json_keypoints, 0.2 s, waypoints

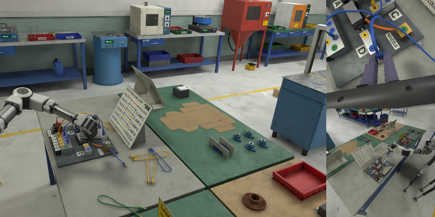R 715 273 152, 13 64 -76, 98 -22 -2, 13. Base. Camera 550 -1113 1003, 35 83 -43, 93 -36 5
{"arm": {"points": [699.7, 196.6, 242.9, 699.0, 277.0, 152.4, 730.7, 269.9, 151.6]}, "base": [0.0, 0.0, 0.000]}

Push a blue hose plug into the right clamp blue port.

{"arm": {"points": [687.0, 239.5, 213.7, 691.2, 317.6, 122.1, 711.2, 313.7, 121.9]}}
